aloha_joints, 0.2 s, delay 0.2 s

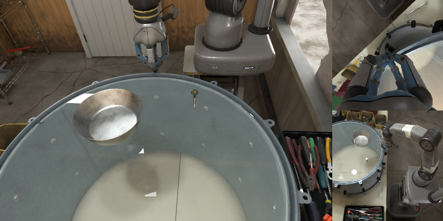R joints 36 12 105 0 64 -41, 302 -202 383, 0 0 -100, 100 8 0, 5, tips 0 -9 123, 9 0 123, 0 9 123, -9 0 123. Torso joints 330. Camera 822 -83 751, -68 -13 -72, -11 99 -8
[0.624, 0.209, 1.825, -0.001, 1.110, -0.707, 0.04, 0.000, -0.009, 0.123, 0.009, 0.000, 0.123, 0.000, 0.009, 0.123, -0.009, 0.000, 0.123, 0.330]

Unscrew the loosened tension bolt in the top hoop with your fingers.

[0.624, 0.212, 1.823, -0.002, 1.110, 0.193, 0.03, 0.000, -0.008, 0.123, 0.008, 0.000, 0.122, 0.000, 0.010, 0.123, -0.008, 0.000, 0.123, 0.330]
